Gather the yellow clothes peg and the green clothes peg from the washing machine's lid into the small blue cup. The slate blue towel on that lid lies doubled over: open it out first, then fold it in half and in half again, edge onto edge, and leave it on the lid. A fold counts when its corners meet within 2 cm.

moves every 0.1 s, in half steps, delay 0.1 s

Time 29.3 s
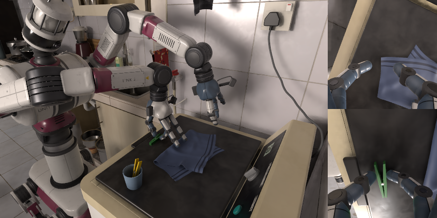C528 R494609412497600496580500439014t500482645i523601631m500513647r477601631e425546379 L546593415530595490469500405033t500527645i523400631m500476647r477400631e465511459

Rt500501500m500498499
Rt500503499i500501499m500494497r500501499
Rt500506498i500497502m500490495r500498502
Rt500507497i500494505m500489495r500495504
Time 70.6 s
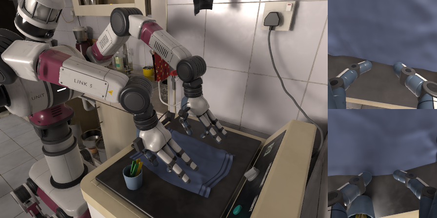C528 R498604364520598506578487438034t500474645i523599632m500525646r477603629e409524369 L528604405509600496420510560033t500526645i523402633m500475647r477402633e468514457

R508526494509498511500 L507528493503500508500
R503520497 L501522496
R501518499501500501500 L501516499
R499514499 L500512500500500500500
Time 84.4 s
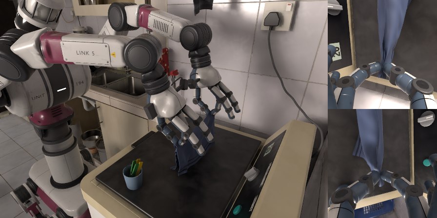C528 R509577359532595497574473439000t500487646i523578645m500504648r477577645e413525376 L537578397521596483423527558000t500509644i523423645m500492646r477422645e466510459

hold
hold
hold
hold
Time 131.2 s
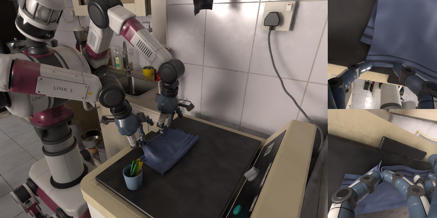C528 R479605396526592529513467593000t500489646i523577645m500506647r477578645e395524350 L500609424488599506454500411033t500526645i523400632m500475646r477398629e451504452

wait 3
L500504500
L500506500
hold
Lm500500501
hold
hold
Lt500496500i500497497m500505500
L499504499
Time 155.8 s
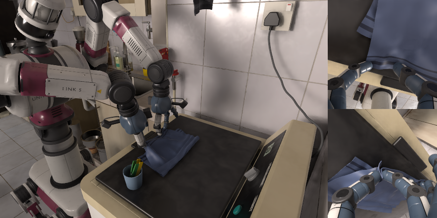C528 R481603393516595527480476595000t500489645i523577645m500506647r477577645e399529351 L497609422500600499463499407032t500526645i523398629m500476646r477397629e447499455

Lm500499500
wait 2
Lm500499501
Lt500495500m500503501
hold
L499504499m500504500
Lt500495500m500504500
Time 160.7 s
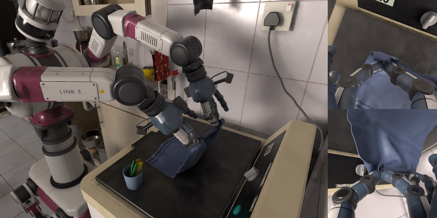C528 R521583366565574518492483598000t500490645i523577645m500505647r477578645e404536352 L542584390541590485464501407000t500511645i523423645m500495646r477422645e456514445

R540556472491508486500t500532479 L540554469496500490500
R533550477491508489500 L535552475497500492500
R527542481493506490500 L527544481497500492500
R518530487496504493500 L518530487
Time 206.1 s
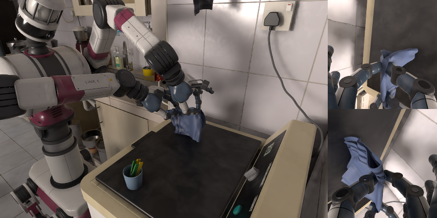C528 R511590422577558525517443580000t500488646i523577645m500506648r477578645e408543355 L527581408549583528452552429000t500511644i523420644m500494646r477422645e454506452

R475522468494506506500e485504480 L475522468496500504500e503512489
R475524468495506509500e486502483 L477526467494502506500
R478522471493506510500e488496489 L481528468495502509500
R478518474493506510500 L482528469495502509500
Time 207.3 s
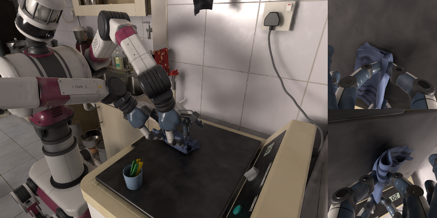C528 R497603404565576505540460582000t500488646i523577645m500505648r477578645e402539349 L514600388534593514442533426000t500511644i523420644m500494646r477422645e458516445

R490512485495506509500 L491522483493502507500
R491508489 L493514487494502506500
R496504496497502503500 L496508496497500503500
L499504499
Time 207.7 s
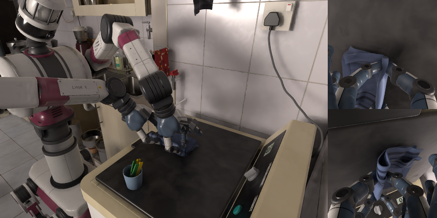C528 R494605401562579500545464582000t500488646i523577645m500505648r477578645e402538349 L512604385530595510439527425000t500511644i523420644m500495646r477422645e460519444

hold
hold
hold
hold
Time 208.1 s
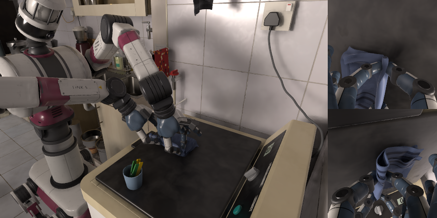C528 R495605401561579500545465582000t500488646i523577645m500505648r477578645e402538349 L512605385530595510440527425000t500511644i523420644m500495646r477422645e460519444

R501494501503498497500 L503496503
R504486504504496493500 L506492506499500501500
R510476507504494490500 L510488510
R514472508505492489500 L512484511496502501500
R514468508508490486500 L514482514496502501500
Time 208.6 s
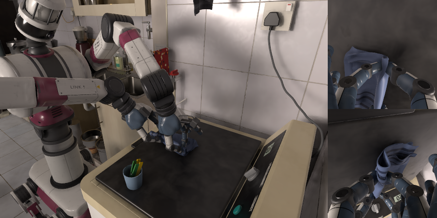C528 R496603402565576503542461582000t500488646i523577645m500505648r477578645e401538348 L513603386529595510439527425000t500511644i523420644m500495646r477422645e461518445

R514466508510490484500e488512483 L514480514496500501500
R516466510508490486500 L514482514497500503500
R516466510508490486500 L517482514497500503500
R516468510507490484500 L514484514496500501500
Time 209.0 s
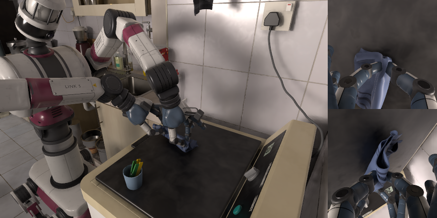C528 R499595404572568513530452582000t500488646i523577645m500505648r477578645e398539345 L517599389528596507438523425000t500511644i523420644m500495646r477422645e463515450

R511474508507492487500 L512484511e513492521
R509478505504494490500 L509488508499502501500e513496518
R507484504504494493500 L509492505e507498513
R503492503 L504496504499500501500e503498506
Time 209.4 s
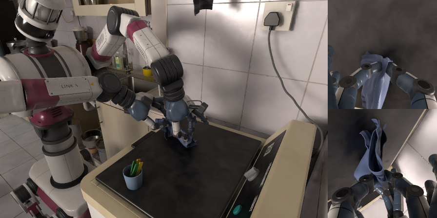C528 R502590405576561519522447582000t500488646i523577645m500506648r477578645e397540344 L519596391527596505438521425000t500511644i523420644m500495646r477422645e465514453

hold
hold
hold
R500500500 L501502499
hold
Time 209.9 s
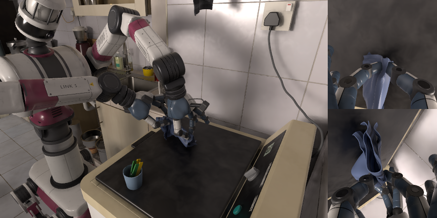C528 R502588406577560521520446582000t500488646i523577645m500506648r477578645e397540344 L519595392527596504438521424000t500511644i523420644m500495646r477422645e465513454

hold
hold
hold
hold
hold
hold
hold
hold
hold
hold
hold
L500500500
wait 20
L499500499
R496502493 L494502492
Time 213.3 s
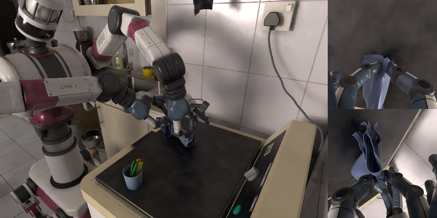C528 R502589406577560521520446582000t500488646i523577645m500506648r477578645e397540344 L519595392527596504438521425000t500511644i523420644m500495646r477422645e465514454

R488506486497502500500 L490506485
R483512478 L485510478
R481514473497502503500 L482510472
R480516472497504506500 L481510471
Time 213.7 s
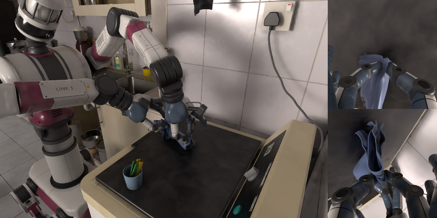C528 R500590402577560520521447582000t500488646i523577645m500506648r477578645e395541342 L517597388527596504438521425000t500511644i523420644m500495646r477422645e464515452

R480518472497506506500e484506485 L481512471
R480520475496506507500 L481514473
R481524476496506510500 L482516472
R483526478495508511500 L483516475501500501500
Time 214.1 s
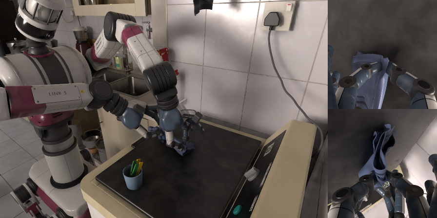C528 R495595397575565515526450582000t500488646i523577645m500506648r477578645e392541339 L513599382527596504438521425000t500511644i523420644m500495646r477422645e462518447

R483526481493510513500 L481516476
R483528481490510516500 L484516476
R484528482490510519500 L485514478
R487526485492512517500 L486514483
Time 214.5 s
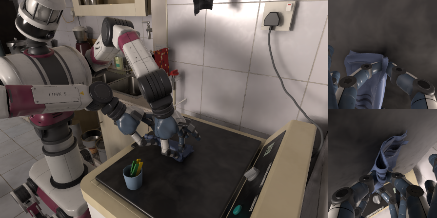C528 R492600392569572507536457583000t500488646i523577645m500505648r477578645e391540339 L509603377526596505438521425000t500511644i523420644m500495646r477422645e461522442

R488524489492510514500 L487510485
R490518490492508511500 L490508487
R494512492493506510500 L493506490
R496508496
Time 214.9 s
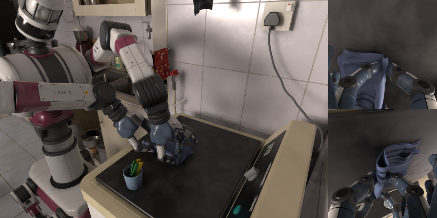C528 R489605390561579499546466582000t500488646i523577645m500505648r477578645e394537342 L507605374526596505438521425000t500511644i523420644m500495646r477422645e459524440

hold
hold
hold
hold
R501486504499500504500e503494506 L501488504500498503500
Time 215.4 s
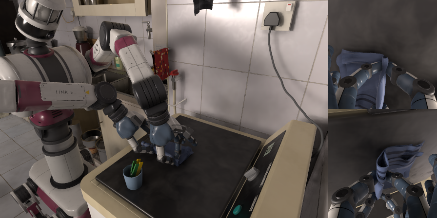C528 R489606389560580497547467582000t500488646i523577645m500505648r477578645e394537343 L507605374526596505438521425000t500511644i523420644m500495646r477422645e459525439

R500472506496500507500e506482514 L502472510499496504500
R497456511490500510500e507472521 L500456517496492504500
R492446517489496512500 L498448526497488506500
R483444523489486512500 L491444538499480507500
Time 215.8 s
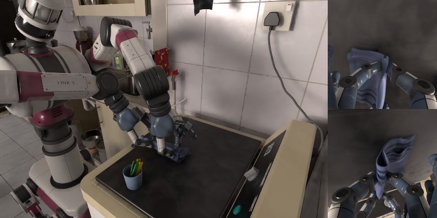C528 R488598391555584494548475584000t500488646i523577645m500505648r477578645e395532346 L506597377523597505441518421000t500511644i523420644m500495646r477422645e459519443

R474446527490476510500 L484450548502472507500e498456537
R467460529495472509500t500520490m500470482 L477460553503468506500
R464474526499468507500t500523488m500466478 L474474553504468504500
R462484525500468506500t500526486m500462474 L473484551507468504500
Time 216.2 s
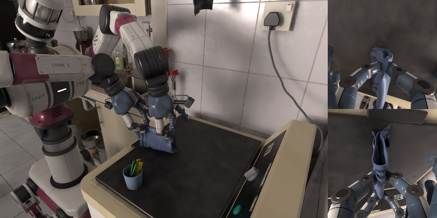C528 R482589397550586498535481592000t500488646i523577645m500505648r477578645e393527347 L503589387518598509456516411000t500511644i523420644m500495646r477422645e458512449

R461486526501468504500t500529483m500459469e480508478 L471486550507470504500
R460488528501466504500t500532481m500456465 L467488552506470506500
R454492528501466504500t500534478m500453460 L461490555506470506500
R447494529501468504500 L453494558504470507500
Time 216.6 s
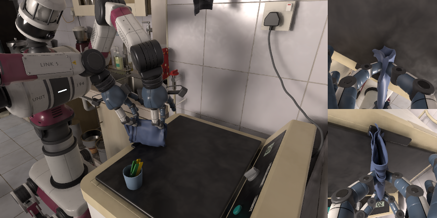C528 R474587403547588511512482598000t500488646i523577645m500505648r477578645e389528343 L496586398512598516477519405000t500511644i523420644m500495646r477422645e454505454

R440496534500468506500t500532480m500455463r500499500 L443496562504470507500
R436500535500470506500e483510483 L436500561503472508500e475462537
R433504535502472507500t500534479m500453460 L433504558503474508500e475464540
R431510534502472507500 L429510557503476508500e472466537
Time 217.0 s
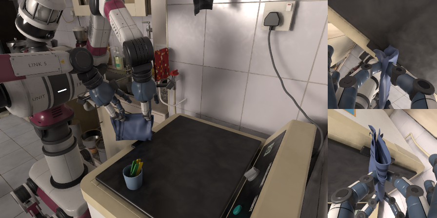C528 R461586410541589521490481598000t500489645i523577645m500505648r477577646e384528340 L484586411504598520496520402000t500511644i523420644m500495646r477422645e448496461

R431518534500474506500r500501500 L430516555500478508500e471470533
R441534529499478504500 L440532548499482507500e479480524
R455550524499482504500t500529483i500499501m500458468r500499500 L454550539500484506500e492494509
R473556513500488503500t500525487m500463475 L474556522501490504500e504506493
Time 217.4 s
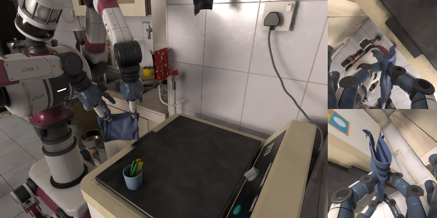C528 R447591417534590527474481595000t500489645i523577645m500506648r477578645e382530337 L470591422496598520510520402000t500511644i523420644m500495646r477422645e442490468

R487552504t500519491i500497501m500471483r500497501 L489552509e510512484
R496538501t500518491i500499500m500472484r500499500 L494540503e511512483
R499528501r500501500 L499528501
Ri500502499
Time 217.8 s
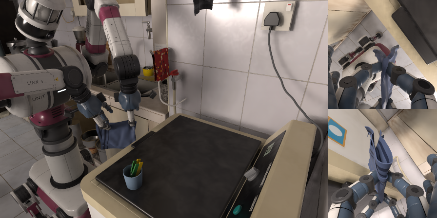C528 R445601418532590528470481594000t500489646i523575646m500506648r477575646e384535336 L468601424494598520512521403000t500511644i523420644m500495646r477422645e444492466

R500506500 L500504500
L500500500
hold
Ri500501500r500501500
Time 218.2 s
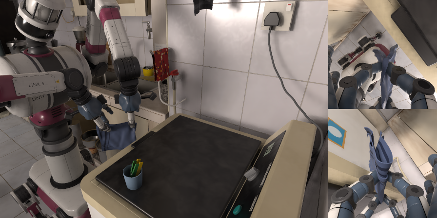C528 R445602419532590528470481594000t500489646i523577645m500506648r477577646e384536336 L468602424494598520512521403000t500511644i523420644m500495646r477422645e444492465

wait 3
Rr500501499
hold
Rr500500499
Rr500499500
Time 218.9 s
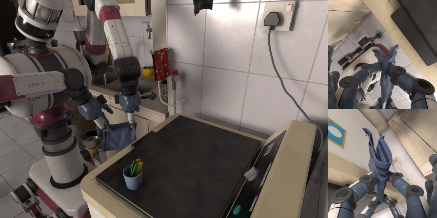C528 R445602418532590528471481594000t500489646i523578645m500506648r477578645e384536336 L468602424494598520512521403000t500511644i523420644m500495646r477422645e444492465

L500500500500498500500
hold
hold
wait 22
R508500494 L510502496
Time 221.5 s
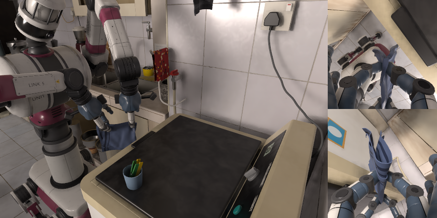C528 R445602419532590528471481594000t500489646i523578645m500506648r477578645e384536336 L468602424494598520513521403000t500511644i523420644m500495646r477422645e444492465

R520502488501500501500 L520502488
R528504482 L529504484
R534504480501498501500 L535504481
R541502478 L539504477
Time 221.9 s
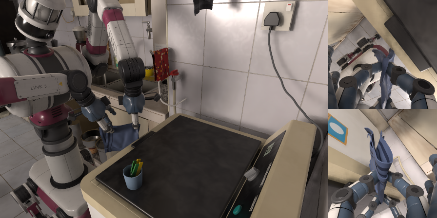C528 R450603415531590529470480593000t500489646i523578645m500506648r477578645e385538336 L473603421494598520513521403000t500511644i523420644m500495646r477422645e447495462

R543502475503500500500e507518498 L543504475
R545504474503500500500e508524497 L545504474
R545504474503498500500 L545504474
R545504476503498500500 L545504476500500497500
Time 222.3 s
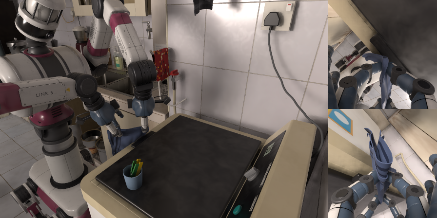C528 R459604410530590531469478593000t500489646i523578645m500506648r477578645e386542335 L482604415494598520513521403000t500511644i523420644m500495646r477422645e453500459

R545504476 L545504476e527526487
R545504476503500500500 L545504476
R548504476504500501500 L546504478
R546504478506498500500 L546504478500500497500
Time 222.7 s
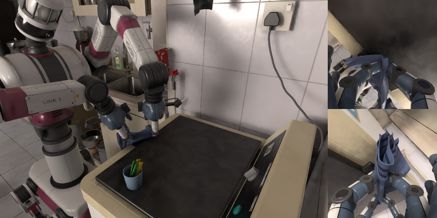C528 R468604405529590534469476592000t500489646i523578645m500506648r477578645e389544336 L491604411495598521513521403000t500511644i523420644m500495646r477422645e457504456

R546504478504498499500e516526504 L546504478501500496500
R546504478504498499500 L543502478
R548504476504498499500t500520491m500470482 L546502478503500497500
R546502478504498499500t500518492m500472484 L546502478501500496500
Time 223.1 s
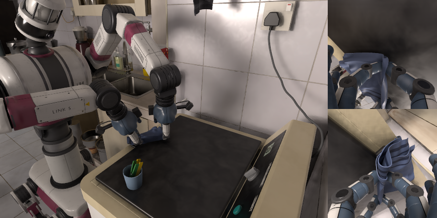C528 R479605400528588538467472590000t500489646i523578645m500506648r477578645e394550338 L502605406496597522513522403000t500511644i523420644m500495646r477422645e462513451

R546500478 L546502478501500496500
R545502479504500499500 L545502476
R546502478 L546502478503500497500
R546502478501500499500e524520518 L546502478
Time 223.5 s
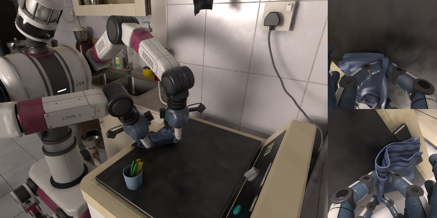C528 R487606396529587540466470589000t500489646i523578645m500506648r477578645e397552340 L510605401498597523514523404000t500511644i523420644m500495646r477422645e465520448

R543500478501500499500 L543500478501500496500
R538502481t500520490m500470482 L538502481
R531500485501500499500t500519491m500471483 L531500485
R522502491t500518492m500472484 L521500490
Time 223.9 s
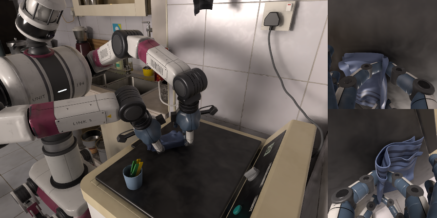C528 R496606391529586541466469589000t500489646i523578645m500506648r477578645e402555344 L519605397500597524514524404000t500511644i523420644m500495646r477422645e469531443

R515500493 L515500493
R508500494 L507502496501500499500
hold
L500500500
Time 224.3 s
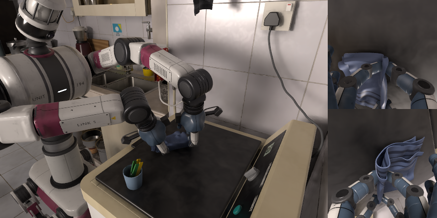C528 R499606390529586542466469589000t500489646i523578645m500506648r477578645e405556347 L521605396500597525514524404000t500511644i523420644m500495646r477422645e470538442

hold
hold
R500500500
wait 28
L500498500
R499492504499500499500 L500492503497500500500
R499486510496502499500 L499486507496500499500
